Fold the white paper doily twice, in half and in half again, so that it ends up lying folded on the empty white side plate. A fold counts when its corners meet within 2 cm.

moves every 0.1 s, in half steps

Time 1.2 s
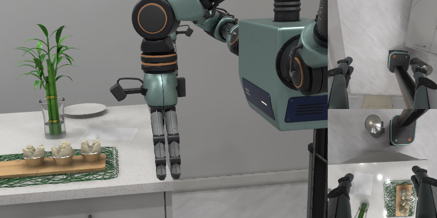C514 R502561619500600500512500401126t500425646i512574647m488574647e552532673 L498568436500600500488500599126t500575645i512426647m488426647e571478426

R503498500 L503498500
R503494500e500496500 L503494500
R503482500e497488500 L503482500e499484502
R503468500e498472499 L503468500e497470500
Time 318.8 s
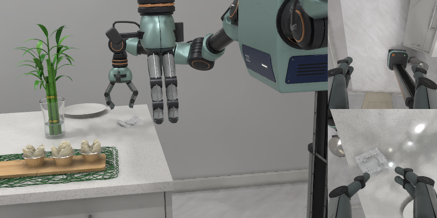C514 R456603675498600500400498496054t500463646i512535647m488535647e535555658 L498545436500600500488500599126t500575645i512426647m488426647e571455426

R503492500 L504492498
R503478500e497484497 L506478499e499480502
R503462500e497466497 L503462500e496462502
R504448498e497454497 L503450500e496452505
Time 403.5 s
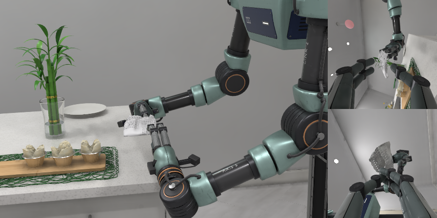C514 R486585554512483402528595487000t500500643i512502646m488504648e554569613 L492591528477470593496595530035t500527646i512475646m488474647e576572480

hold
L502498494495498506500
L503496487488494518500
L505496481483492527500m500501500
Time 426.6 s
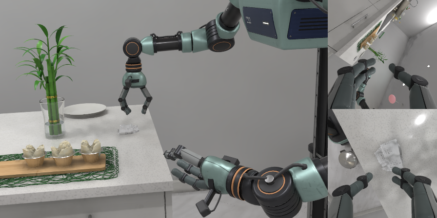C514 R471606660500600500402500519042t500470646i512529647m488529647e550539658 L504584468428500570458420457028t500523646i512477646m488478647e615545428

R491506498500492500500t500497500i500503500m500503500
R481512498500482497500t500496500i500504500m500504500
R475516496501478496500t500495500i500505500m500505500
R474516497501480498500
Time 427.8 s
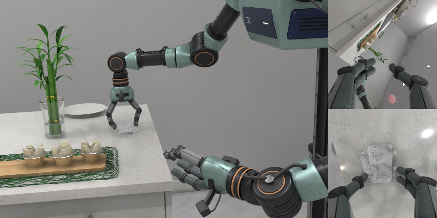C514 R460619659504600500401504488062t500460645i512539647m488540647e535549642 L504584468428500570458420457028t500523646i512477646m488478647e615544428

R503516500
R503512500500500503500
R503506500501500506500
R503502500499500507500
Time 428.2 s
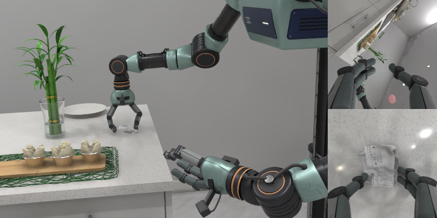C514 R460621659502600501401502488063t500460645i512539647m488540647e535550642 L504584468428500570458420457028t500523646i512477646m488478647e615544428

Rt500499500
hold
hold
hold
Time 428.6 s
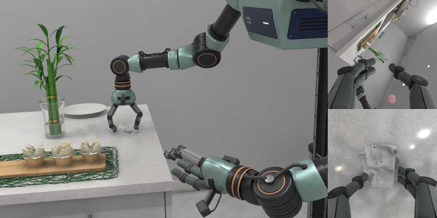C514 R460621659500600500401500488063t500459645i512539647m488540647e537550642 L504584468428500570458420457028t500523646i512477646m488478647e615544428

hold
hold
R499492502502500488500t500499500i500501500m500501500
R497484500503500477500
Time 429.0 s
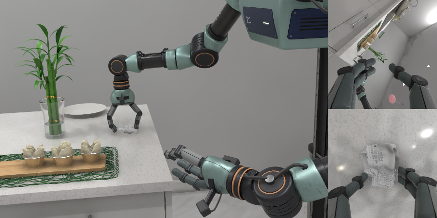C514 R460620659506600501401506488064t500458645i512540647m488540647e534550641 L504584468428500570458420457028t500523646i512477646m488478647e615544428

R494482498504498475500
R494486498503498477500t500501500
R497486500504498480500t500501500
R497486500504496480500t500504500i500496500m500496500
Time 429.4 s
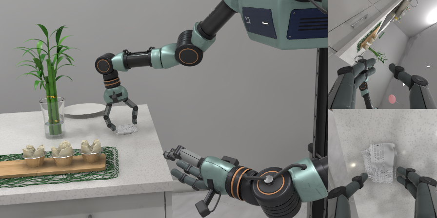C514 R459618659522597503403523487064t500459645i512540647m488540646e522546635 L504584468428500570458420457028t500523646i512477646m488478647e615544428

R494490501505490481500t500505500i500495500m500495500
R489496501503488487500t500505500i500495500m500495500
R492506501499490504500t500505500i500495500m500495500
R499512502496494520500t500505500i500495500m500495500
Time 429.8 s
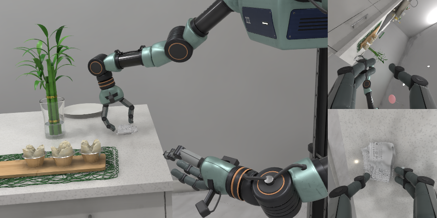C514 R457618659525597505405526480052t500465645i512534647m488535647e514542630 L504584467428500570458420457028t500523646i512477646m488478647e615544428

R507514503495496529500t500501500i500499500m500499500
R509510502493500531500t500506499i500495499m500496499
R509510502494502526500t500503500i500497500m500497500
R506506499495502519500t500506499i500495499m500495499
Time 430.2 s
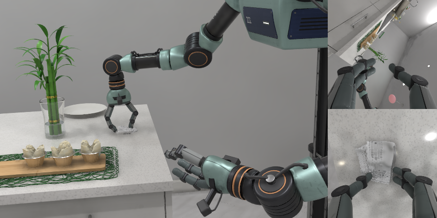C514 R458621660505600502402506479044t500469645i512531646m488531646e529549638 L505584468428500570458420457028t500523646i512477646m488478647e615544427

R501502498497502510500t500514497i500489498m500489498
Rt500520494i500484497m500484497
Rt500515496i500488498m500489498
Rt500506499m500494500
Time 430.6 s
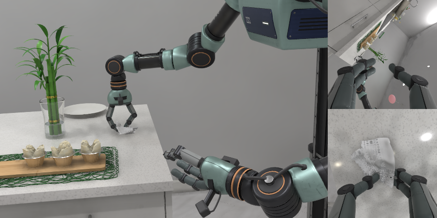C514 R457621659503600501402503480016t500485641i512519644m488518644e532549640 L504584468428500570458420457028t500523646i512477646m488478647e615545428

Rt500499502i500497501
Rt500497502i500499501m500501501
Rt500497502i500500501m500501501
Rt500498502m500501501
Rt500498502i500501501m500501501
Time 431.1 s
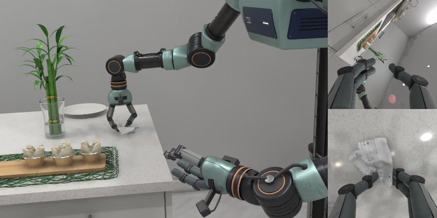C514 R457621660503600501402503480018t500483644i512518645m488518645e532549640 L504584468428500570458420457028t500523646i512477646m488478647e615544428

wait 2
R503498500t500498500i500501500m500501500
R503496500499500502500t500497500i500502500m500502500
R501496498500500500500t500488501i500511501m500511501
R500494500501502496500t500494501i500505501m500505501
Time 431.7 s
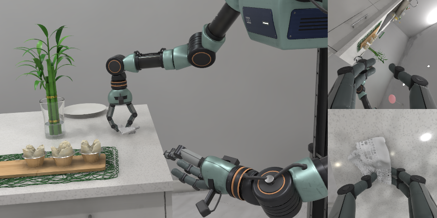C514 R457621660502600501402503480026t500478645i512521646m488521646e532549640 L504584468428500570458420457028t500523646i512477646m488478647e615544428

R500488500503502487500t500488501i500511501m500511501
R500476500505500481500t500496500i500504500m500504500
R502456501502500494500t500489500i500511500m500511500
R504440501497500513500t500488500i500513500m500513500
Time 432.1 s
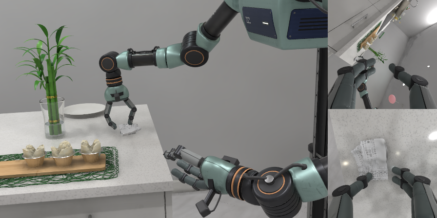C514 R457616660510599502402511481045t500468646i512530647m488530647e528547639 L504584468428500570458420457028t500523646i512477646m488478647e615544428

R510440500496500515500t500489500
R508448499497500510500
R503470500
hold
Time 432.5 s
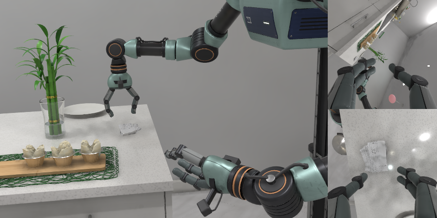C514 R458606660502600501402502481066t500458646i512541647m488541647e535545646 L505584468428500570458420457028t500523646i512477646m488478647e615544427

hold
hold
L503498500
hold
